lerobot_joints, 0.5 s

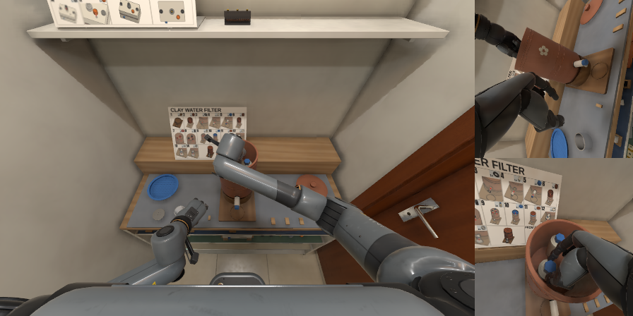R joints 38 18 -56 97 11 -92 106, 567 37 332, 3 32 -95, 82 -55 -16, 14, tips 14 23 124, 25 62 126, 6 45 63, -14 42 57. L joints -17 55 -52 131 -34 -52 41, 365 164 253, 34 30 -89, -81 58 -12, 20, tips 17 -21 124, 26 -72 125, 6 -44 74, -13 -40 66. Torso joints 925. Base. Head 0 50. Camera 127 0 875, 64 0 -77, 0 -100 0
{"right_j1.pos": 38.0, "right_j2.pos": 17.5, "right_j3.pos": -55.8, "right_j4.pos": 97.3, "right_j5.pos": 11.1, "right_j6.pos": -91.7, "right_j7.pos": 105.7, "right_grip.pos": 14, "right_thumb_x.pos": 13.7, "right_thumb_y.pos": 22.8, "right_thumb_z.pos": 123.8, "right_index_x.pos": 24.8, "right_index_y.pos": 61.6, "right_index_z.pos": 126.2, "right_middle_x.pos": 5.6, "right_middle_y.pos": 44.8, "right_middle_z.pos": 62.9, "right_ring_x.pos": -13.5, "right_ring_y.pos": 42.3, "right_ring_z.pos": 56.6, "left_j1.pos": -16.7, "left_j2.pos": 54.6, "left_j3.pos": -52.2, "left_j4.pos": 130.5, "left_j5.pos": -34.1, "left_j6.pos": -51.9, "left_j7.pos": 40.5, "left_grip.pos": 21, "left_thumb_x.pos": 16.9, "left_thumb_y.pos": -21.1, "left_thumb_z.pos": 123.7, "left_index_x.pos": 25.8, "left_index_y.pos": -71.7, "left_index_z.pos": 125.5, "left_middle_x.pos": 5.6, "left_middle_y.pos": -43.8, "left_middle_z.pos": 74.4, "left_ring_x.pos": -13.1, "left_ring_y.pos": -40.3, "left_ring_z.pos": 66.3, "t1.pos": 924.9, "forward.pos": 0.0, "left.pos": 0.0, "turn_left.pos": 0.0, "pan.pos": 0.0, "tilt.pos": 50.0}

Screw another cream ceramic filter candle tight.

{"right_j1.pos": 37.9, "right_j2.pos": 17.7, "right_j3.pos": -55.8, "right_j4.pos": 97.4, "right_j5.pos": 11.5, "right_j6.pos": -91.3, "right_j7.pos": 105.0, "right_grip.pos": 20, "right_thumb_x.pos": 16.8, "right_thumb_y.pos": 22.3, "right_thumb_z.pos": 123.8, "right_index_x.pos": 25.7, "right_index_y.pos": 70.9, "right_index_z.pos": 125.3, "right_middle_x.pos": 5.6, "right_middle_y.pos": 44.2, "right_middle_z.pos": 72.7, "right_ring_x.pos": -13.3, "right_ring_y.pos": 40.4, "right_ring_z.pos": 65.6, "left_j1.pos": -16.7, "left_j2.pos": 54.6, "left_j3.pos": -52.2, "left_j4.pos": 130.6, "left_j5.pos": -34.2, "left_j6.pos": -51.9, "left_j7.pos": 40.5, "left_grip.pos": 21, "left_thumb_x.pos": 16.7, "left_thumb_y.pos": -20.5, "left_thumb_z.pos": 123.7, "left_index_x.pos": 26.2, "left_index_y.pos": -72.4, "left_index_z.pos": 125.5, "left_middle_x.pos": 5.6, "left_middle_y.pos": -43.9, "left_middle_z.pos": 74.4, "left_ring_x.pos": -13.4, "left_ring_y.pos": -41.0, "left_ring_z.pos": 65.6, "t1.pos": 924.9, "forward.pos": 0.0, "left.pos": 0.0, "turn_left.pos": 0.0, "pan.pos": 0.2, "tilt.pos": 50.0}
